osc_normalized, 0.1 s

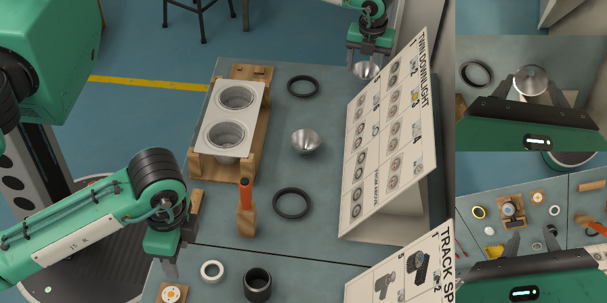R 501 -473 1032, 0 0 -100, 0 100 0, 50. L 805 249 875, 0 0 -100, 98 -17 0, 75. Base. Camera 738 -957 1868, -18 65 -74, 98 19 -6

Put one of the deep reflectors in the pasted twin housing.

[0.000, 0.000, 0.000, 0.000, 0.000, 0.000, 0.10, -0.017, -0.013, 0.044, 0.000, 0.000, 0.000, -0.32, 0.000, 0.000, 0.000]
